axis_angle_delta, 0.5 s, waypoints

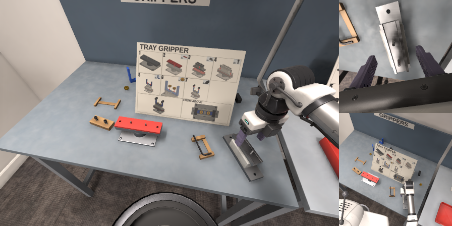R 506 -285 102, -1 0 -100, 20 -98 0, 72. Base. Camera 249 -5 527, 67 -5 -74, -7 -100 0

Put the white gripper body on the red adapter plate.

position: -0.9 -0.2 -6.6; rotation: 0.23 -0.57 0.79 0.1
